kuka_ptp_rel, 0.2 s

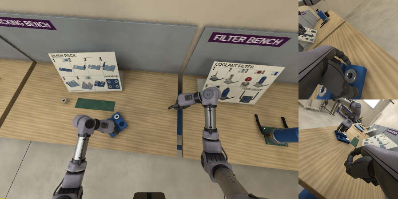R joints 12 12 102 62 -104 -71, 439 -190 121, 0 18 -98, 0 98 18, 0, tips 33 78 94, 26 110 121, 5 40 64, -11 37 58, -27 36 54. L joints -12 19 113 56 -97 -83, 298 252 36, 0 0 -100, 11 99 0, 41, tips 14 -9 125, 24 -86 126, 5 -43 72, -11 -40 64, -27 -38 57. Torso joints 604. Base. Head 0 69. Camera 216 0 831, 36 0 -93, 0 -100 0

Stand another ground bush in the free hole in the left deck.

L: PTP_REL {A1 0.00, A2 0.03, A3 0.08, A4 0.04, A5 -0.03, A6 0.08}
L: GRIP(39.4)
L: SET_index({index_x 0.0, index_y 2.8, index_z 0.0})
L: SET_middle({middle_x 0.0, middle_y -0.1, middle_z 1.5})
L: SET_little({little_x 0.1, little_y 0.3, little_z 0.9})
